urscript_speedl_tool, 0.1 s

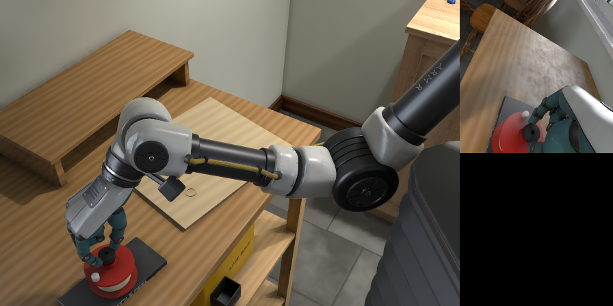R -192 641 459, 0 100 0, -81 0 -58, 9, tips 7 30 125, 21 63 125, 7 45 69, -9 41 62, -21 39 57. Camera 1548, 0 68 73, 100 -1 0

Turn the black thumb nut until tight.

speedl(in_tool([0.000, 0.000, 0.000, 0.00, 0.00, 0.00]), a=5)
rq_move(254)
set_thumb([0.000, 0.000, 0.000])
set_index([-0.011, 0.004, -0.005])
set_middle([0.000, 0.000, 0.000])
set_ring([0.000, 0.000, 0.000])
set_little([0.000, 0.000, 0.000])
